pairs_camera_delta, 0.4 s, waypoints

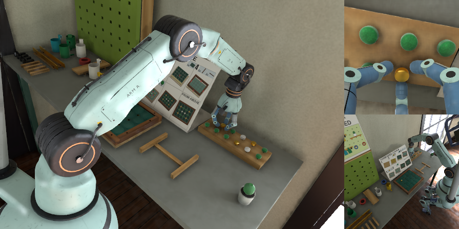R 216 42 1060, -12 80 59, -45 -57 68, 28, tips 0 -22 146, 19 11 146, -19 11 146. Base. Camera 678, 12 -80 -59

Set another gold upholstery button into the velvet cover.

position x=+0 y=+0 z=+0 rotation rx=+0.2 ry=+0.1 rz=-0.2 grip=-13 thumb thumb_x=+0 thumb_y=+7 thumb_z=+0 index index_x=-7 index_y=-3 index_z=+0 middle middle_x=+7 middle_y=-3 middle_z=+0 | base forward=+0 left=+0 turn_left=+0.0
